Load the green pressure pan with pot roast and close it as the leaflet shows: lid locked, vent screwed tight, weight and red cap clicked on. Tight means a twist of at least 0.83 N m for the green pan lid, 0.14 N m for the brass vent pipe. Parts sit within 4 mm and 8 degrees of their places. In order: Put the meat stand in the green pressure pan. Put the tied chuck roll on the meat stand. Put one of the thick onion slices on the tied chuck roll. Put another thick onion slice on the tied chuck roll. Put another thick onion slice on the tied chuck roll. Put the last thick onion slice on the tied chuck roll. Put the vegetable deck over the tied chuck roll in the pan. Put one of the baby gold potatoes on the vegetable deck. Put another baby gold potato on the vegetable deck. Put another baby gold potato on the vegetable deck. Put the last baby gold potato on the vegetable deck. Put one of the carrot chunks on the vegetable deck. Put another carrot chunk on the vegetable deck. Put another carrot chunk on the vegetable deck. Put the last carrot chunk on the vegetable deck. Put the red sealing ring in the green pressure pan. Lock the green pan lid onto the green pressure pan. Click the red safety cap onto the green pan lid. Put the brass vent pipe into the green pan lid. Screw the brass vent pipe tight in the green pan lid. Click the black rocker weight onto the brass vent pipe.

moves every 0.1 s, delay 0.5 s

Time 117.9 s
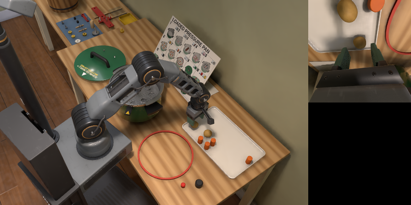C551 R553796468500600500425500434055e498686444

R500511500
R500523500
R500527500
R499522500500500500479
R499513500
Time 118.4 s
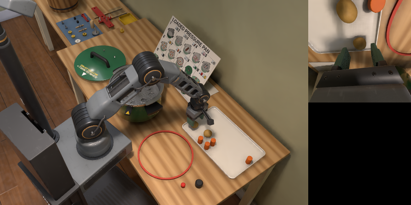C551 R553796468500600500425500434055e498687444

R500505500
hold
hold
R500500500
R500500500500500500495
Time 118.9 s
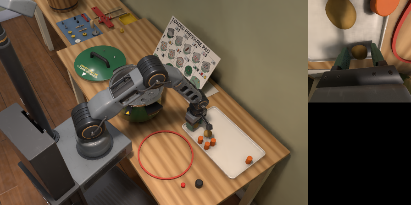C551 R553807468499600500425500434055e502693446

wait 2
R500490500
R500478500
R501461500
R500449500
R500440500
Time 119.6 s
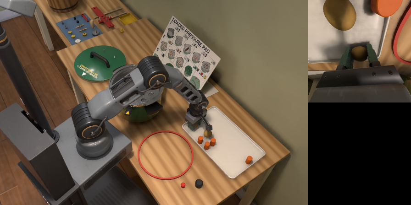C551 R553808468500600500425500434037e502693446

R498438501
R491441506
R481448512
R466462521
R454477529500499500500
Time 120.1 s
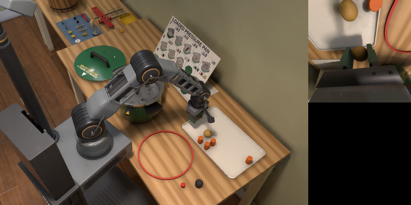C551 R553789468500600500425500434037e496684444

R448491533
R447497534500498501500
R446500534
R446502533500499501500
R447508532
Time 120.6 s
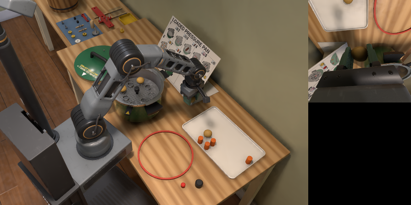C551 R542763474500600500425500434037e480669440

R452517531500499500500
R463532524
R476542515501499501500
R488539507
R495530503
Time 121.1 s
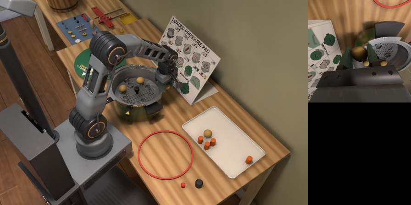C551 R514762492500600500427500432037e465663443

R499519501500500500500
R500510500
R500504500
hold
hold
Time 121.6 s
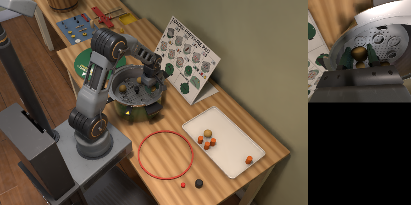C551 R500779501500600500428500431037e464667453

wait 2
R499505499
R499510499
R500510499
R500506499500500500514
R500503499500500500510
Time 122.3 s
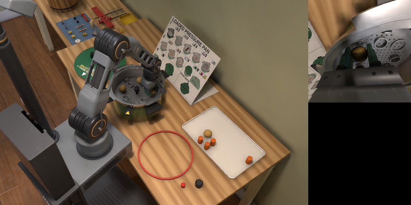C551 R499783501500600500428500431037e466669456

R500501500
hold
hold
hold
hold
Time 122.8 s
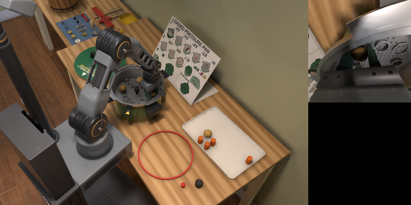C551 R499786501500600500428500431037e468671458

hold
R500490500
R501477500
R504461497500501500500
R510451494500504500508
R522455485500510500500
R534466476500516500500
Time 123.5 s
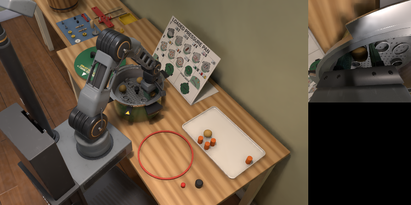C551 R499787501500600500428500431047e468671458

R545481469500521500500
R551494466499523500500
R552504466499523500500
R551510466500523500500
R551517466500524500500
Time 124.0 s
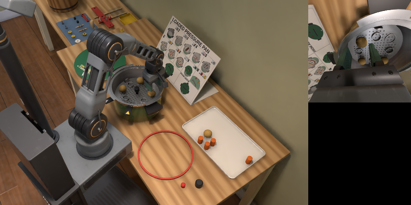C551 R504767497500600500423500436047e462663447

R551522466499523500500
R550527467499522499500
R549528468500522499500
R548529468500522499500
R546531469500521499500
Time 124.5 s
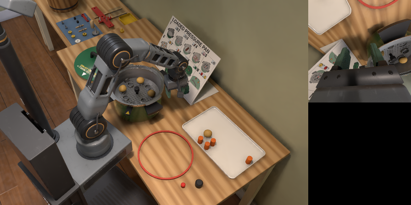C551 R530764480499600500404500472055e472665442

R538533474500517499500
R528534481499512500500
R515532490499507500500
R505528496
R500519499
